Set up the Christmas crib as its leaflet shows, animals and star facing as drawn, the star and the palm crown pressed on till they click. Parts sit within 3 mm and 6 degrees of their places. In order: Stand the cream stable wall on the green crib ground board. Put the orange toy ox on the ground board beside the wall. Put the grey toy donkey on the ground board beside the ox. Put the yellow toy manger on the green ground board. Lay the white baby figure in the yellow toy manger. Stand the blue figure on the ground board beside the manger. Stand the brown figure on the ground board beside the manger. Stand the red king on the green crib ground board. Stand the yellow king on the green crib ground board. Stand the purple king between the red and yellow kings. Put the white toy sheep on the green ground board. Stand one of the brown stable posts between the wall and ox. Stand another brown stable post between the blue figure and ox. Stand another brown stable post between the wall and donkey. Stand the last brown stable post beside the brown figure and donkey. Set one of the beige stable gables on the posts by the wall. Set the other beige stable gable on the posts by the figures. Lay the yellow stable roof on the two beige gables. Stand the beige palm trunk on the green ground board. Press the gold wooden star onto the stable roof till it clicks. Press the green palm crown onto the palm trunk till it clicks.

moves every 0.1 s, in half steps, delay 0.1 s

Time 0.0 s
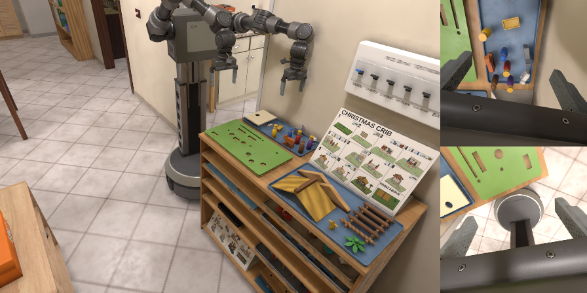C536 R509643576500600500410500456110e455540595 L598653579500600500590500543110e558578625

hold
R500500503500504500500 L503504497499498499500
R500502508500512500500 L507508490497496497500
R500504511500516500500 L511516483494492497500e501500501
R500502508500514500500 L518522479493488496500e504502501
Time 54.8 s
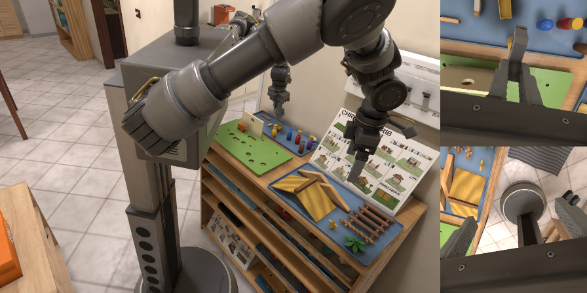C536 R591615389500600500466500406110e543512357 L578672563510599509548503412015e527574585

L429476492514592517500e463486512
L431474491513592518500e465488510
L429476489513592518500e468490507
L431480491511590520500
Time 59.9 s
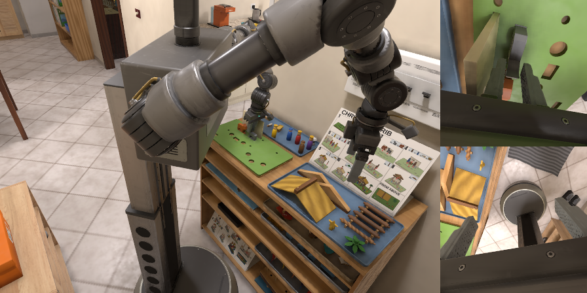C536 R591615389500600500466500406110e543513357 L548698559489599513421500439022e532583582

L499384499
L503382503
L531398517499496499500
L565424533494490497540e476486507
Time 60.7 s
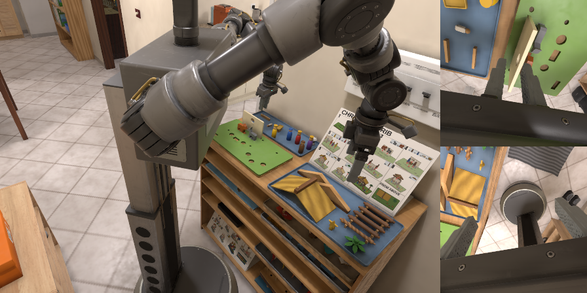C536 R590615389500600500466500406110e543512357 L561669565492599509425500434022e523573586

L602562550493486490540
L597556547493486490540
L581548540494488492529
L565538531497490494500
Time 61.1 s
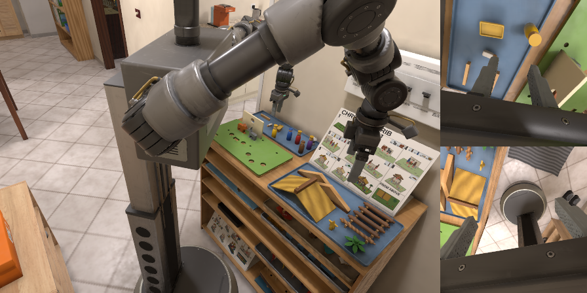C536 R591615389500600500466500406110e543512357 L584683577497600502433499426049e535580582

L540530519499494496500
L518526510
hold
L499504501
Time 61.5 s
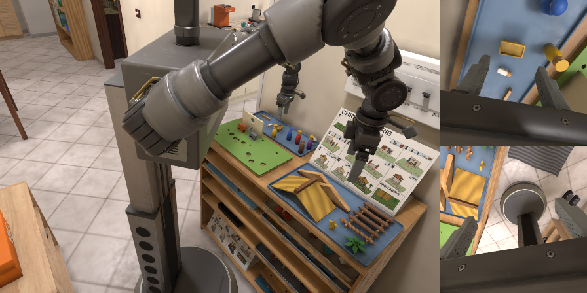C536 R591615389500600500466500406110e543512357 L593689582499600499436499423064e543585578

hold
hold
hold
L501514501
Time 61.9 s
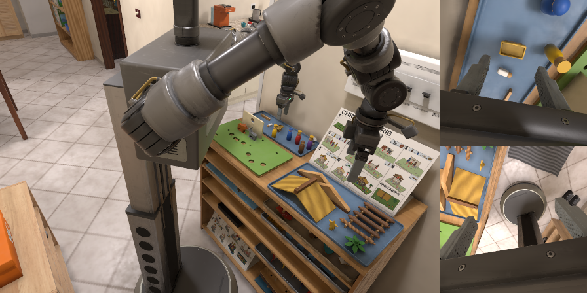C536 R590615389500600500466500406110e543512357 L593690582500600500436499423064e543585578

L500530503
L497552500
L497564497e524528481
L497566500
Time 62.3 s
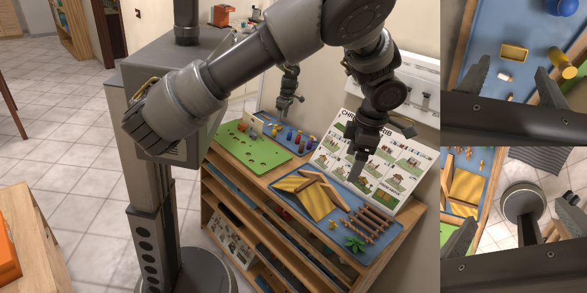C536 R590615389500600500466500406110e543512357 L593696582500600500436499423064e545588576

L501554501
L497542503
L499526501
hold
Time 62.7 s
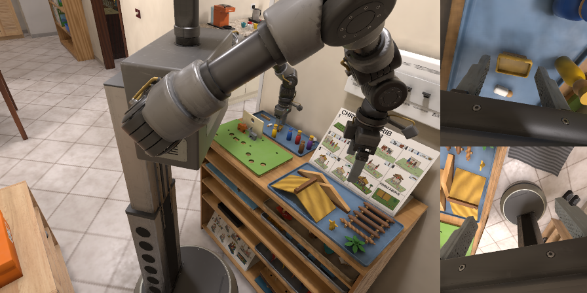C536 R591615389500600500466500406110e543512357 L593707582499600500436499423064e549594572

hold
L500500500
L500500500501500499460
L500500500500500500460
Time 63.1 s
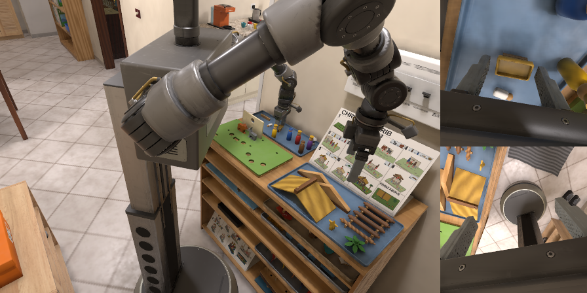C536 R590615389500600500466500406110e543512357 L592709583500600500436499423064e549595572

L500500500500500500460
L499500499500500500460
L499500499500500500490
L500500500500500500490
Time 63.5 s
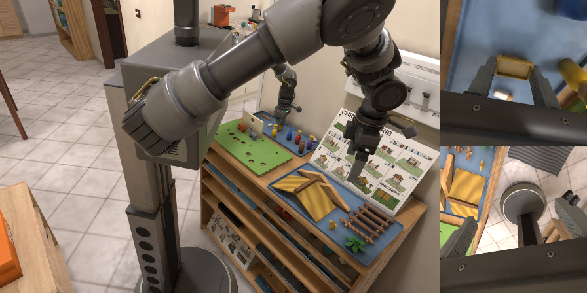C536 R591615389500600500466500406110e543513357 L592709582500600500436500423047e549595572

L500500500500500500490
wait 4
L500484500
L499462499
L494424497500496500500
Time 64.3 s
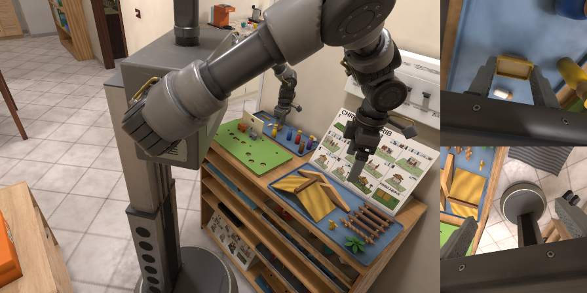C536 R591615389500600500466500406110e543513357 L592707583500600500436500423047e549595572

L486396494499492499500
L462388485499478499500
L435396472499462496500
L408418457497446494500
